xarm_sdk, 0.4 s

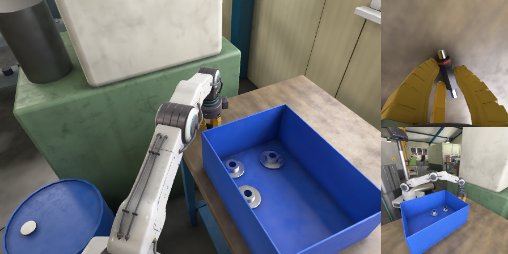R 663 40 893, 9 1 -100, 99 7 9, 28. Camera -24 -213 1608, 65 32 -69, 39 -92 -6
arm.set_servo_cartesian([663.0, 40.3, 893.4, 174.6, 0.1, 94.1])
arm.set_gripper_position(237)

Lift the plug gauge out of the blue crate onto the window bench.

arm.set_servo_cartesian([663.2, 41.0, 891.0, 174.5, 0.2, 94.1])
arm.set_gripper_position(34)
